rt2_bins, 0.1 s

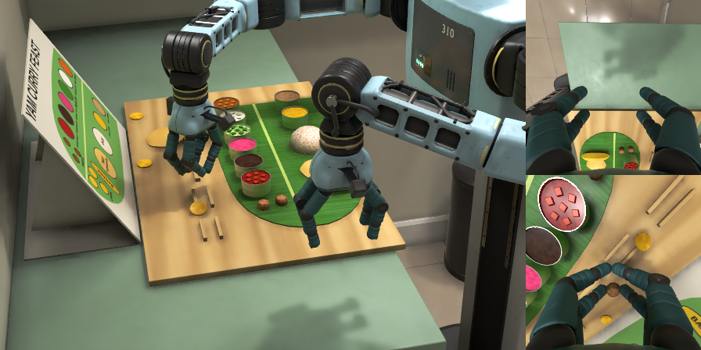R 559 -74 65, 1 -1 -100, 85 53 1, 0, tips 18 -10 128, 19 6 127, -19 16 131, -19 -17 131. L 449 290 129, 0 0 -100, 99 -17 0, 69, tips 18 43 131, 19 -43 131, -19 -43 131, -19 42 131. Base. Camera 911 1237 843, -30 -81 -51, -93 36 -3

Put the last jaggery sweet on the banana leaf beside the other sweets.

0 115 145 128 128 128 123 255 128 128 128 128 128 128 128 128 128 128 128 128 128 128 128 128 128 128 96 128 128 128 128 128 128 128 128 128 128 128 128 128 128 128
